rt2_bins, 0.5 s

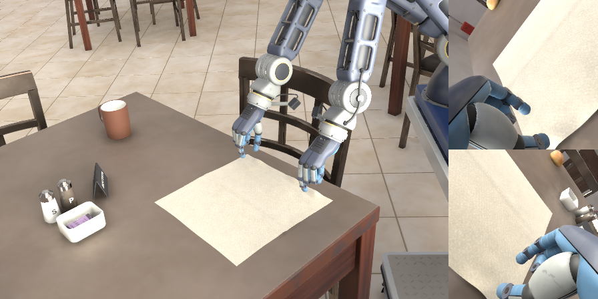R 739 4 802, 1 1 -100, 71 70 1, 18, tips 13 18 105, 13 61 106, 5 36 62, -8 33 56. L 589 153 801, 1 1 -100, -71 -71 -1, 18, tips 13 -18 104, 13 -61 105, 5 -36 62, -8 -33 55. Camera 656 1148 1501, 11 -85 -52, -99 -8 -8

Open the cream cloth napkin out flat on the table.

0 128 129 122 128 128 129 197 128 128 128 128 128 128 128 128 128 128 128 128 130 127 122 129 128 129 199 128 128 128 128 128 128 128 128 128 128 128 128
